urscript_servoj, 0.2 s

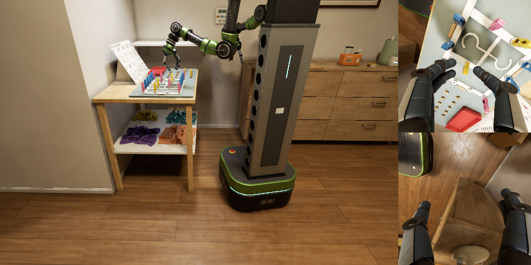R joints -23 55 21 -1 -116 4, 618 0 868, 2 -6 -100, 94 35 0, 126, tips 0 -75 146, 12 74 147, -12 74 147. L joints 54 -1 114 -26 -90 -135, 282 557 890, 1 -11 -99, -24 96 -11, 31, tips 0 25 145, 12 -24 147, -12 -24 147. Torso joints 657. Base. Camera -1177 629 1188, 87 -15 -48, -17 -99 0
servoj([-0.4084, 0.9569, 0.3612, -0.0183, -2.0177, 0.0745]) # right
rq_move(0) # right
set_thumb([0.000, -0.075, 0.146]) # right
set_index([0.012, 0.074, 0.147]) # right
set_middle([-0.012, 0.074, 0.147]) # right
servoj([0.9396, -0.0209, 1.9883, -0.4460, -1.5673, -2.3614]) # left
rq_move(192) # left
set_thumb([0.000, 0.025, 0.145]) # left
set_index([0.012, -0.024, 0.147]) # left
set_middle([-0.012, -0.024, 0.147]) # left
set_torso([0.657])
set_base([0.000, 0.000, 0.0000])

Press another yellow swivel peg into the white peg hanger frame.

servoj([-0.4084, 0.9575, 0.3597, -0.0180, -2.0168, 0.0744]) # right
servoj([0.7442, -0.0068, 1.9738, -0.5045, -1.6476, -2.2046]) # left
rq_move(191) # left
set_thumb([0.000, 0.024, 0.146]) # left
set_base([0.000, 0.000, -0.0002])
